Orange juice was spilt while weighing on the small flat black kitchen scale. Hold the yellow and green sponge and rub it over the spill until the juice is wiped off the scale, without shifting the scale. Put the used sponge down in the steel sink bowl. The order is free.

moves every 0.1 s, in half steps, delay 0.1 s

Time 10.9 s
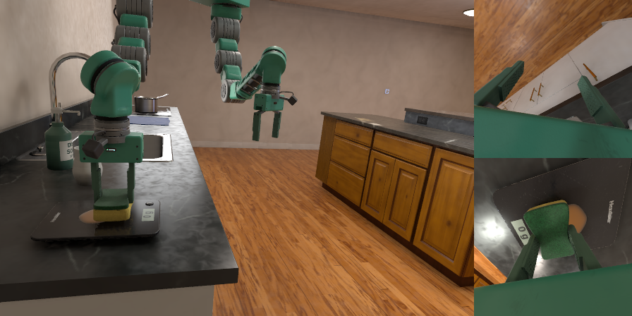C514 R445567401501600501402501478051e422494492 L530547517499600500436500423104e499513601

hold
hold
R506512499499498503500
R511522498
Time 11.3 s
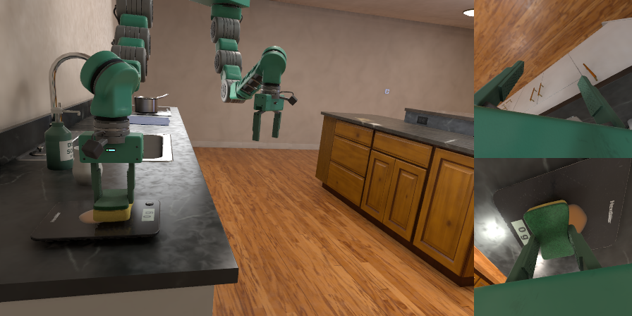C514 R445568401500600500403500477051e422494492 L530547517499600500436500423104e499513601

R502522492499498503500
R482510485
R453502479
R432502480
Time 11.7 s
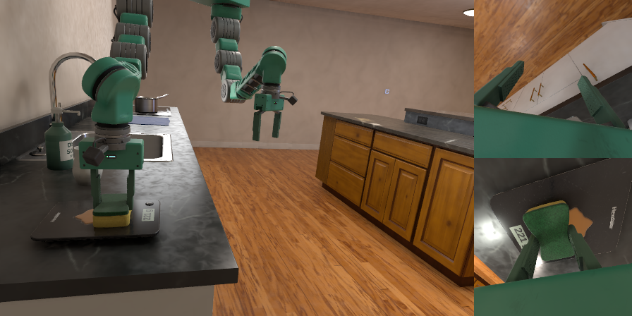C514 R443570399499600500403499477051e422492490 L530547517499600500436500423104e499513601

R420502480
R421502485
R434502491
R454502502
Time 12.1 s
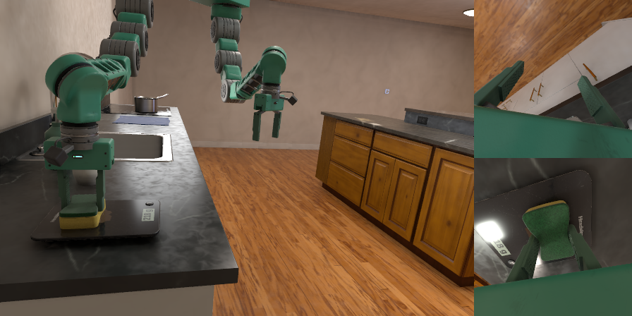C514 R427570396500600500403500477051e416491488 L530547517499600500436499423104e499513601

R487502510
R515502517
R546502522
R568502524
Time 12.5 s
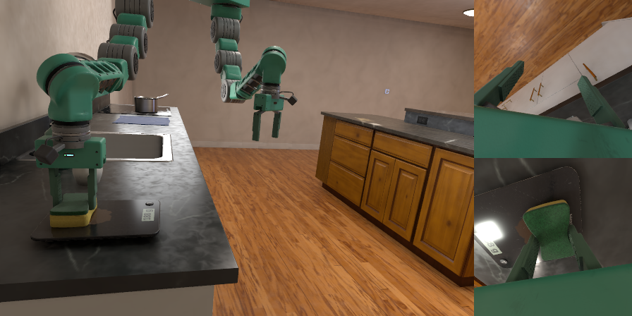C514 R430570399499600500403499477051e416495491 L530547517499600500436500423104e499513601

R582502523
R581502519
R564502513
R544502507
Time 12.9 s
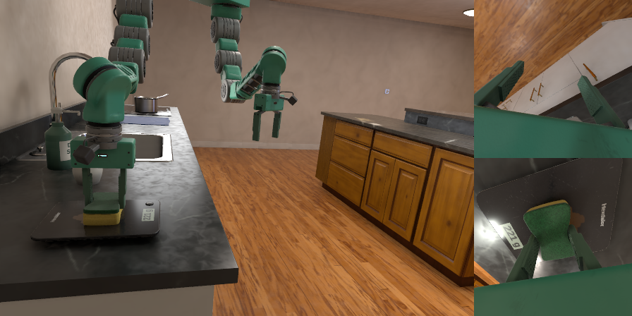C514 R444570402499600500403499477051e422495493 L530547517499600500436500423104e499513601

R513502499
R485502490
R455502483
R432500480
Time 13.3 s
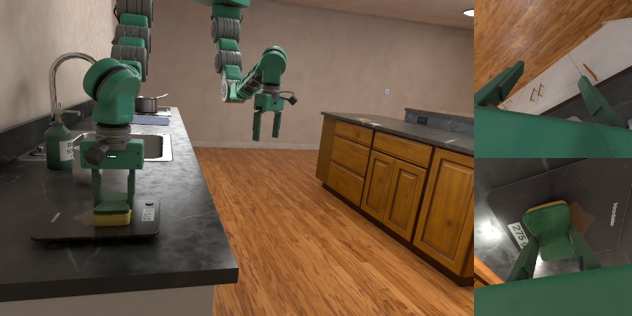C514 R442570400499600500403499477051e421494492 L530547517499600500436500423104e499513601

R420500480
R420500483
R437502484
R454496490
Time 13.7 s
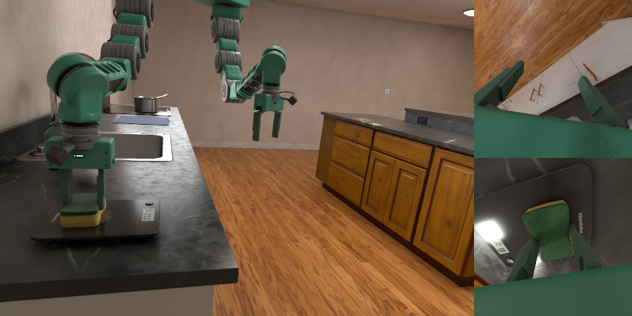C514 R427570396500600500403500477051e415493490 L530547517499600500436499423104e499513601

R477472497
R489444504
R495416519
R491406536
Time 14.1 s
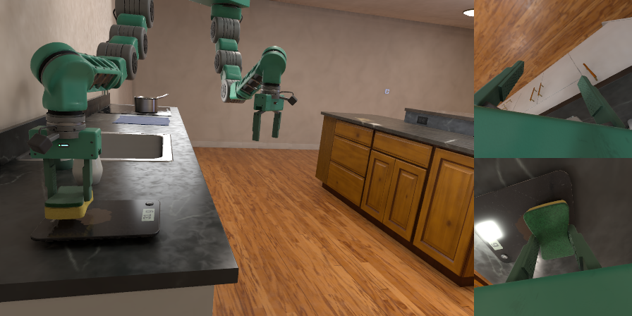C514 R424558398499600499403499477051e414495492 L530547516499600500436499423104e499513601

R488412554
R485428565e491522552 Le500502500
R485442565
R487454557
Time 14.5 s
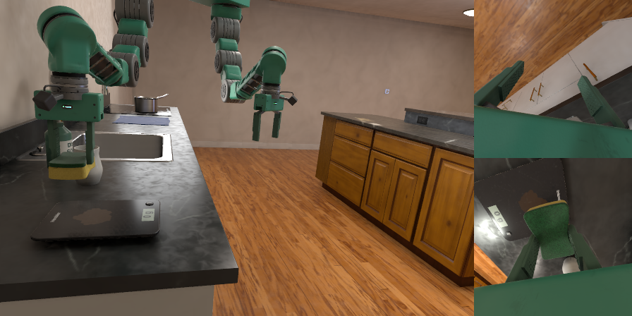C514 R422546409499600499403499477051e412500502 L530547517499600500436500423104e499513601

R491472536
R498488515
hold
R502500499500500500500
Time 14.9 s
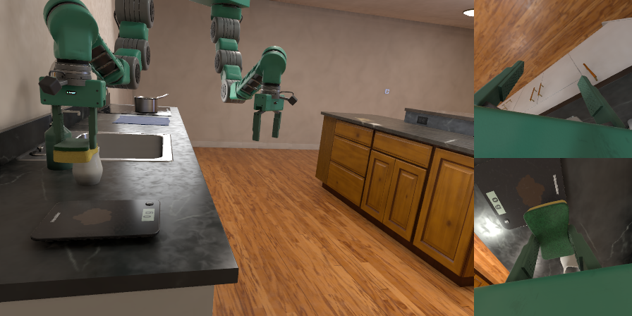C514 R421543413499600500403499477051e412501505 L530547517499600500436500423104e499513601

hold
hold
B498503500
B495513500
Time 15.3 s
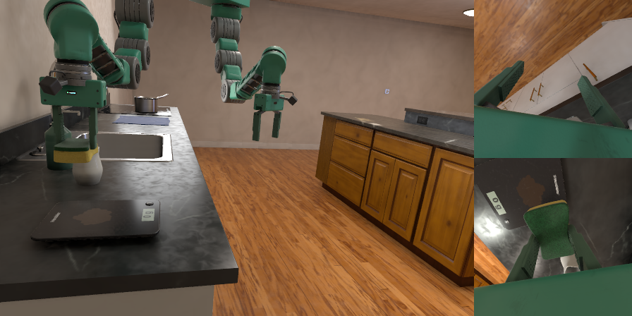C514 R421542413499600499403499477051e412501505 L530547517499600500436499423104e499513601

B491526500
R502504508 B487539500
B483549500
B480557500
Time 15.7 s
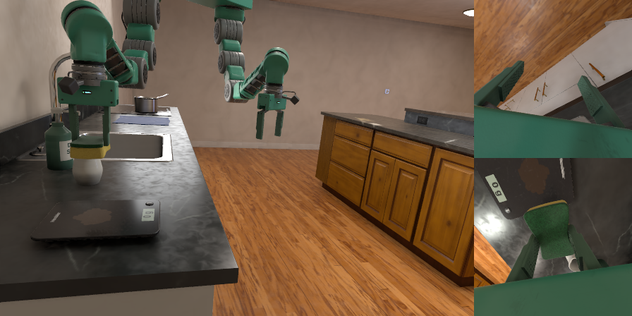C514 R426542427499600499403499477051e417501520 L536547531499600500436500423104e504513615

B479561500
B479562500
B481557500
B483549500
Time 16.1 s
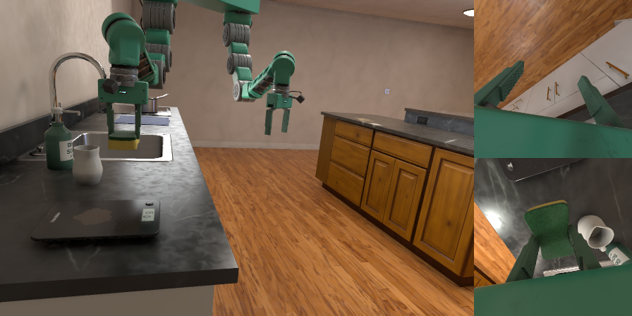C514 R437543455499600500403499477051e427501544 L546547558499600500436500423104e514513640

B486540500
B490528500
B496514500
hold
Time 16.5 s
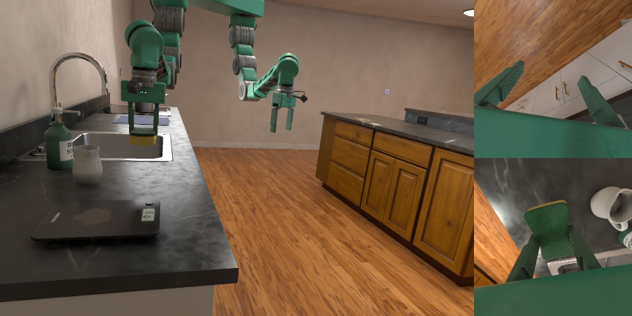C514 R441543465499600499403499477051e432501557 L550547569499600500436500423104e519513652

hold
hold
hold
hold
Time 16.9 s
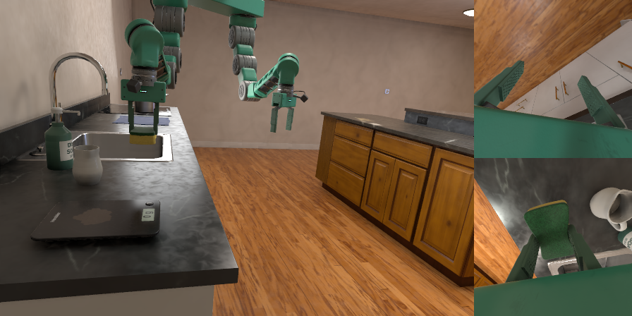C514 R441543464499600499403499477051e432501556 L550547568499600500436500423104e519513652

hold
R490500527
R480502556
R467506590
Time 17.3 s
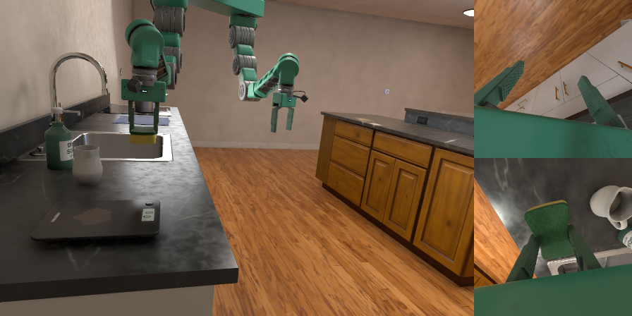C514 R439543471499600499403499477051e431503560 L550547568499600500436500423104e519513652

R461508605
R454506614
R454504618
R454506621
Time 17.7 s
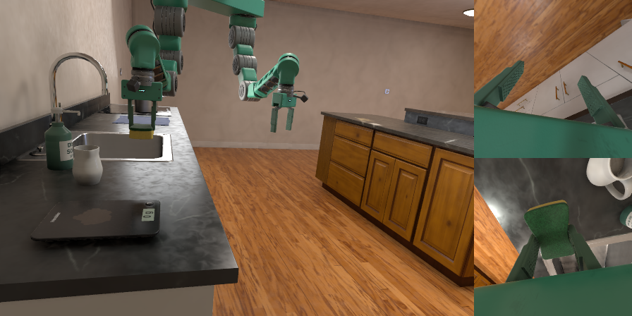C514 R431544492500600498403499477051e428510580 L550547568499600500436500423104e519513652

R455506623
R455506623
R455506623
R454506621
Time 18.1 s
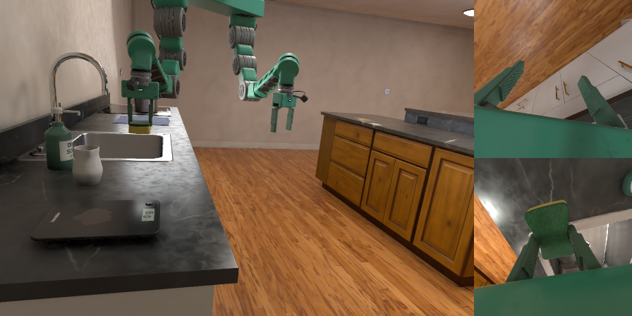C514 R423544512499600498403499477051e426513602 L550547568499600500436500423104e519513652

R455508623
R454508621e519484617
R454514621e529478618
R455526620e540476614
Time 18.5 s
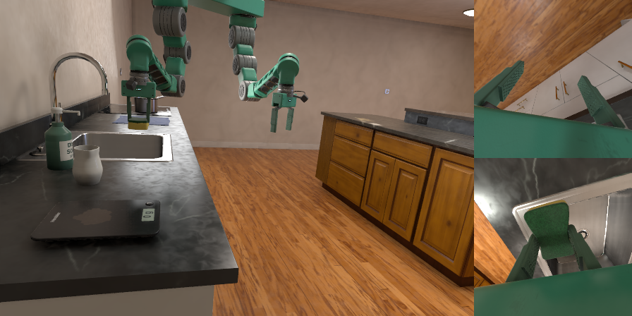C514 R415546535500600499403499477051e430511625 L550547568499600500436499423104e519513652

R459544614e550492603 Le500504500
R463566602502500499500e557506587 Le500500500
R469586584e559510567 Le500496500
R475606564
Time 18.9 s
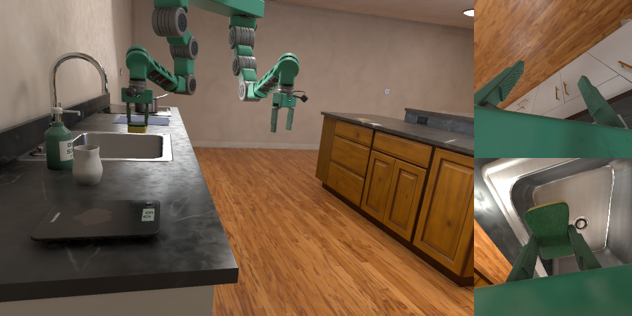C514 R407560556500600499403500477051e440511642 L550547568499600500436500423104e519513652

R485616544503500501500
R491624524
R496626509
R498626504
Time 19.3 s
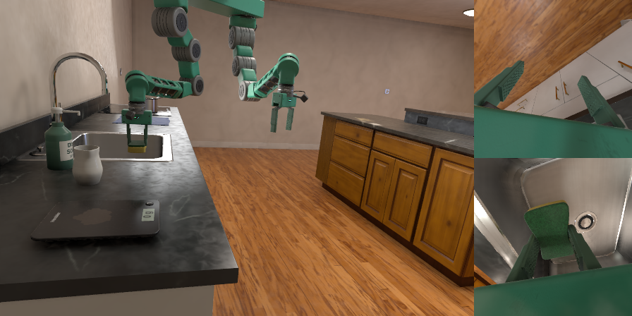C514 R406580561500600500403500477051e445512646 L550547568499600500436499423104e519513652

R500624500
R500620500
R499610498
R499592498
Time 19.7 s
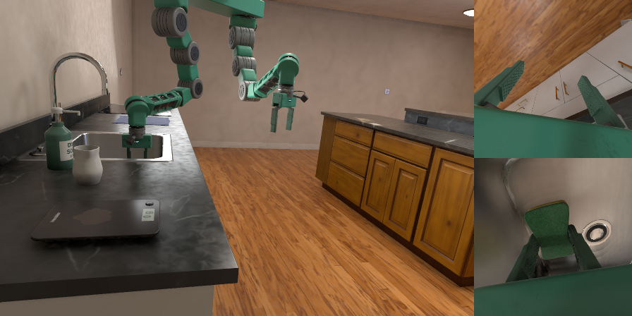C514 R406605561500600501403500477051e444515643 L550547568499600500436499423104e519513652

R500576500
R500558500
R500542500
R499524498
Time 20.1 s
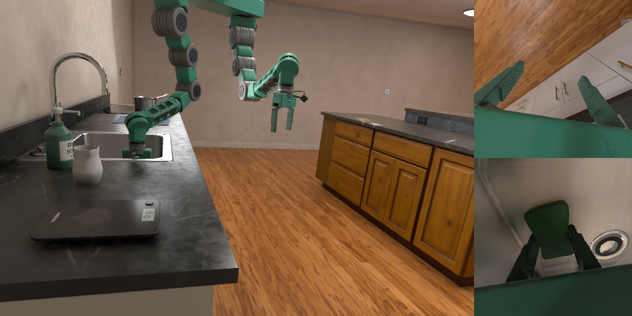C514 R406615561500600500403500477051e443518640 L550547568499600500436500423104e519513652

hold
R500502500
hold
hold
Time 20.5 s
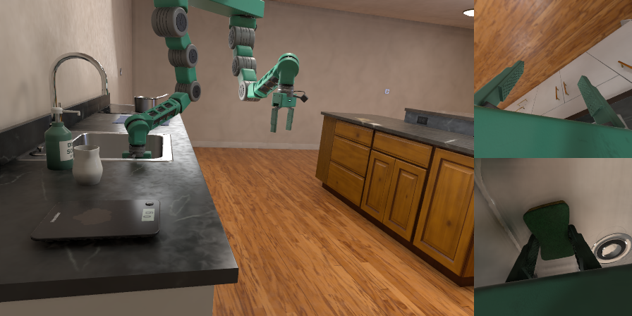C514 R406617561500600500403500477051e443518640 L550547568499600500436500423104e519513652

R500500500500500500529
hold
hold
hold
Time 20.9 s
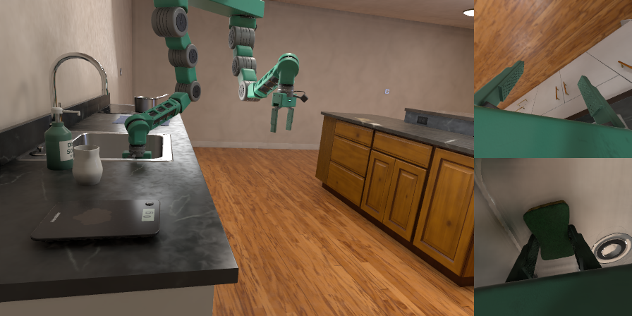C514 R406616561500600500403500477055e443518640 L550547568499600500436500423104e519513652

hold
hold
hold
hold
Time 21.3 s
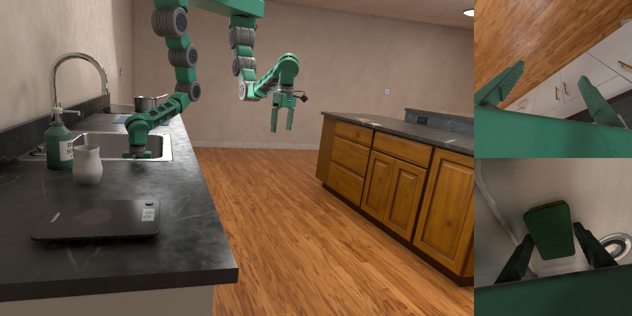C514 R406617561500600500403500477080e443518640 L550547568499600500436500423104e519513652

hold
hold
R500482500
R500448500
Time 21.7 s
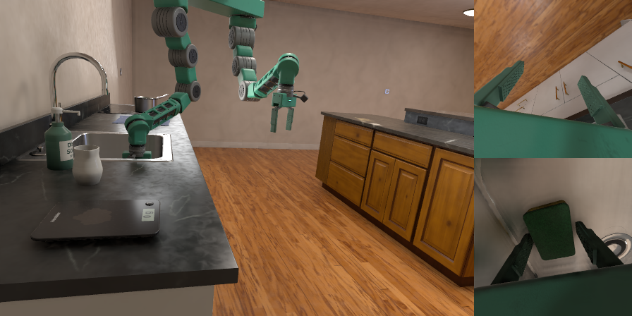C514 R406615561500600500403500477080e443518640 L550547568499600500436500423104e519513652

R500410500
R500388500
R500380500
R500376500
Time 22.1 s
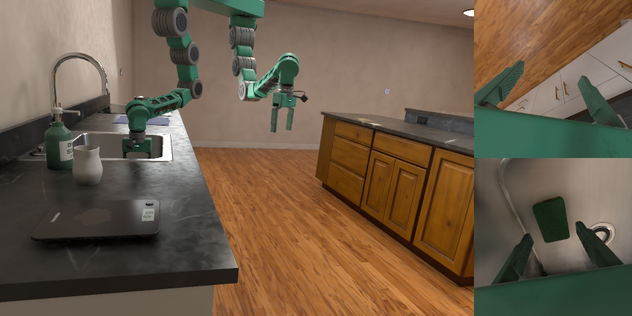C514 R406596561500600500403500477080e445514645 L550547568499600500436500423104e519513652

R500380500
R500390500
R500404500
R500420500
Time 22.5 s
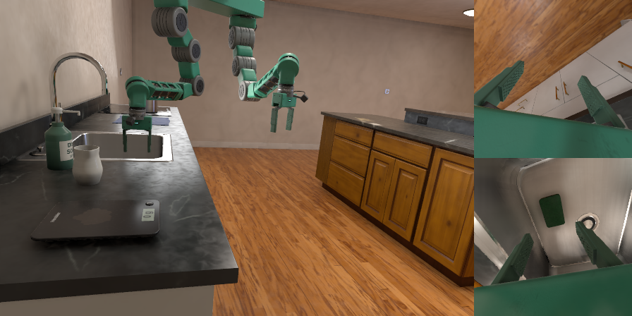C514 R406575561500600500403500477080e446511647 L550547568499600500436500423104e519513652

R500442500
R500470500
hold
hold
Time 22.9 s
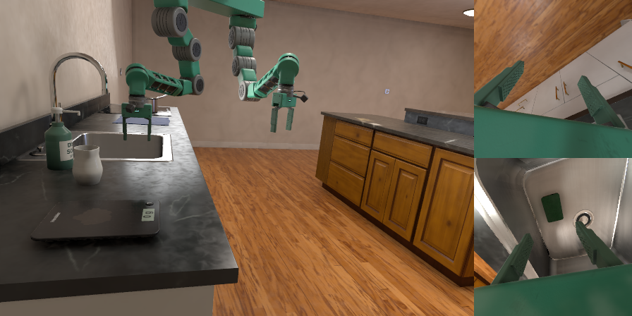C514 R406568561500600500403500477080e446510646 L550547568499600500436500423104e519513652

hold
hold
hold
hold
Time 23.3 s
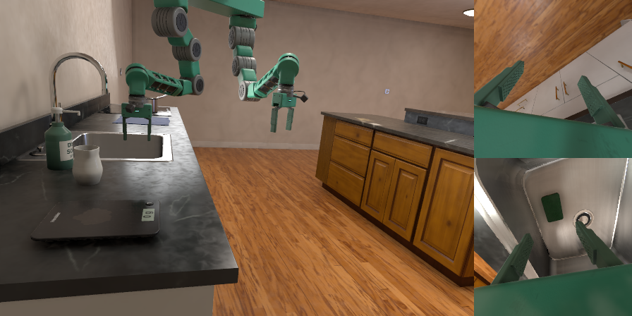C514 R406568561500600500403500477080e446510646 L550547568499600500436500423104e519513652

hold
hold
hold
hold
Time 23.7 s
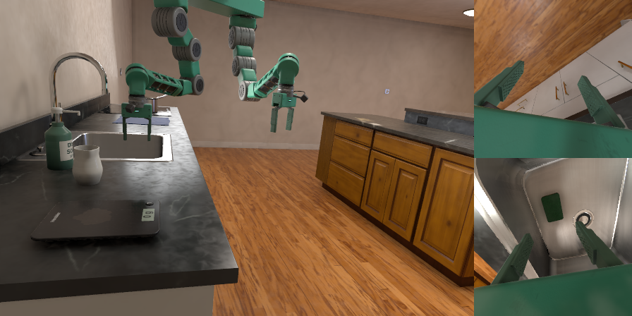C514 R406568561500600500403500477080e446510646 L550547568499600500436500423104e519513652

hold
hold
hold
hold
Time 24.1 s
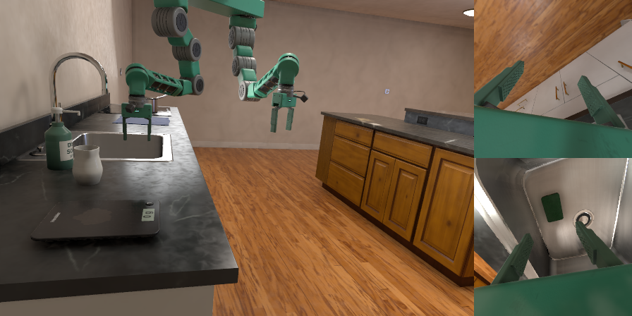C514 R406568561500600500403500477080e446510646 L550547568499600500436500423104e519513652

hold
hold
hold
hold
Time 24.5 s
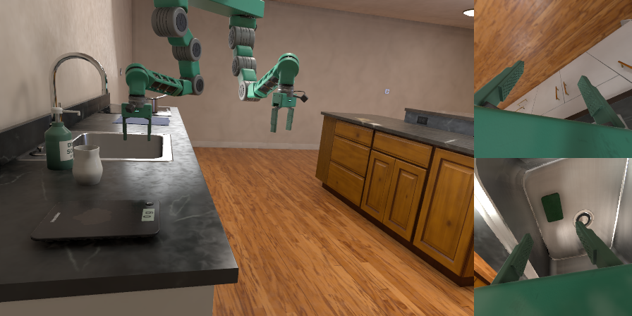C514 R406568561500600500403500477080e446510646 L550547568499600500436500423104e519513652

done
